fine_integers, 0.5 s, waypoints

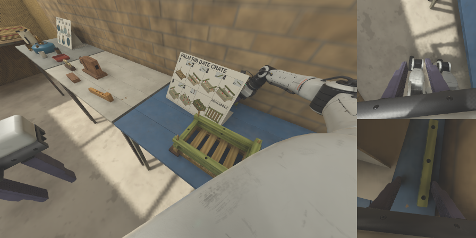R 509 -630 817, 38 14 -91, 42 -91 4, 72. L 327 169 1038, 0 -1 -100, 26 -97 1, 42. Base. Camera 139 -38 1331, 58 -32 -75, -48 -88 0
50880,-62977,81730,-29456,-6635,-6392,7242,32697,16874,103813,31090,4111,10,4233,0,0,0

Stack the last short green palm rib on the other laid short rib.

50852,-62952,81810,-29408,-6577,-6361,6340,32661,16975,103814,31090,4111,9,4233,-2,0,-7
